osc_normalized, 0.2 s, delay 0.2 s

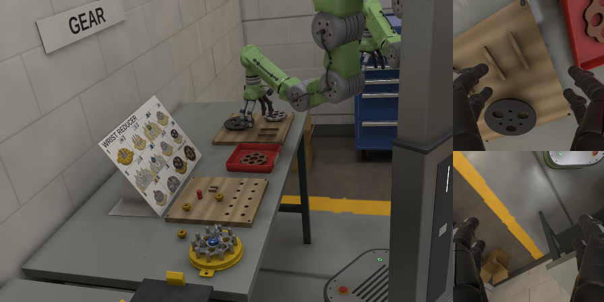R 377 -373 144, 0 0 -100, 0 100 0, 126, tips 18 -74 147, 18 74 147, -18 74 147, -18 -74 147. L 520 166 80, 0 1 -100, -13 99 1, 106, tips 19 61 147, 18 -61 147, -18 -61 146, -18 61 147. Base. Camera -744 1220 761, 74 -51 -44, -62 -77 -14

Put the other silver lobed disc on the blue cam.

[0.000, 0.000, 0.000, 0.000, 0.000, 0.000, -1.00, 0.000, 0.000, 0.000, 0.000, 0.000, 0.000, 0.000, 0.000, 0.000, 0.000, 0.000, 0.000, 0.123, -0.271, -0.001, 0.003, 0.001, 0.214, -0.67, 0.000, 0.000, 0.000, 0.000, 0.000, 0.000, 0.000, 0.000, 0.000, 0.000, 0.000, 0.000, 0.000, 0.000, 0.000]
